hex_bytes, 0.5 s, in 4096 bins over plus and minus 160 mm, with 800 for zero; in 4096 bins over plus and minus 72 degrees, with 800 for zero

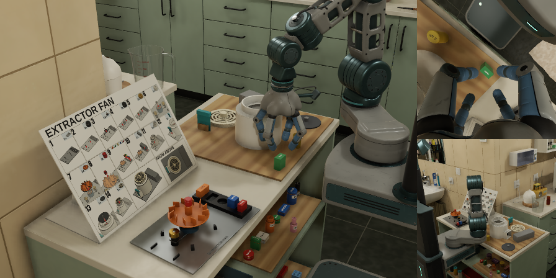R 190 698 1280, 0 100 0, -60 0 -80, 49, tips 0 -35 158, 41 0 158, 0 33 157, -50 0 159. Base. Camera 797, -1 47 88, 100 1 0

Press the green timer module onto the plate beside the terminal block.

8147F1878800800800B228008008008008008008008008007978007EE800800800
